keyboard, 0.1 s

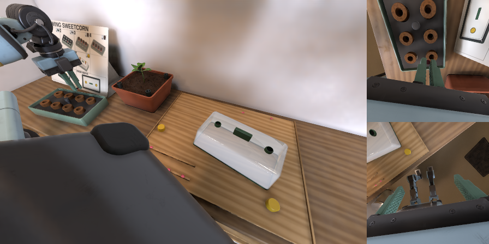R 239 139 -37, 0 100 0, 70 0 -72, 110. L -420 290 453, 0 100 0, 56 0 83, 8. Base. Head 46 48. Camera 410, 0 74 67, 100 0 0

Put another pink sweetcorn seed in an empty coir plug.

L> a19 f2 w7 q4 x1
